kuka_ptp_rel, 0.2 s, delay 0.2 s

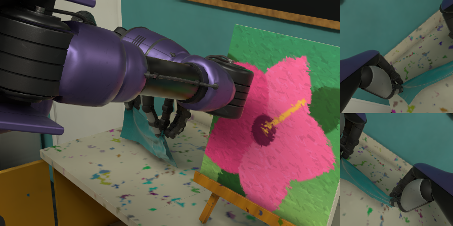R joints 71 -4 -88 88 32 -96 95, 685 194 146, 1 1 -100, 99 -11 0, 0, tips 26 67 218, 37 90 220, 7 89 218, -22 88 213, -48 92 191. L joints 21 42 -15 114 35 -81 23, 741 452 147, 2 0 -100, -100 9 -2, 0, tips 26 -67 218, 37 -90 220, 7 -87 219, -22 -88 213, -48 -92 191. Torso joints 674. Camera -277 -1143 824, 56 75 -36, 80 -60 -2

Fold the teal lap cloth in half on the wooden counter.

R: PTP_REL {A1 -0.13, A2 -0.29, A3 0.22, A4 2.17, A5 0.08, A6 -2.17, A7 1.20}
L: PTP_REL {A1 -2.71, A2 1.81, A3 2.00, A4 3.40, A5 1.31, A6 -0.66, A7 0.95}
